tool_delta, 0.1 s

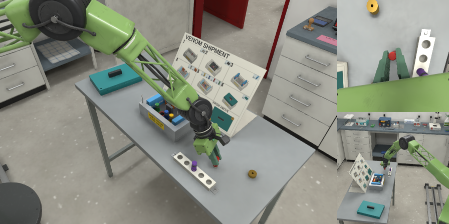R 173 786 571, 39 90 -21, -48 0 -88, 16. Base. Camera 818, -1 68 73, 100 1 0

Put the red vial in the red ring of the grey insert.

R502500496500500500484 B500500500
